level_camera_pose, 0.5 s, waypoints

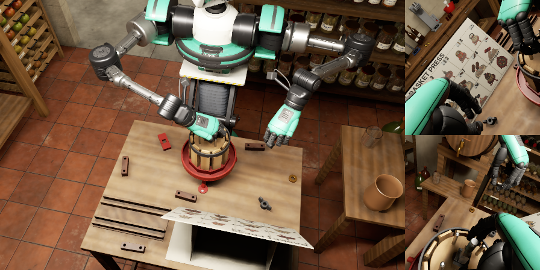R 26 903 675, 8 95 29, 97 -1 -23, 42, tips 15 18 125, 23 75 126, 6 75 125, -10 39 64, -22 39 59. L 227 871 618, 0 100 0, 60 1 80, 9, tips 15 -35 124, 24 -58 126, 7 -58 125, -10 -40 66, -21 -39 60. Base. Camera 1146, 0 81 59, 100 0 0
R506726419508595529597499477042t500500500i500500500m500500500r500500500l500500500 L557718404500600500560501580009t500500500i500500500m500500500r500500500l500500500 B500500500

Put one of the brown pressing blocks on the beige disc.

R499737398505599516597499474096t501473500i500527500m500530500r500501502 L557718404500600500560500580008t501501500r500500499
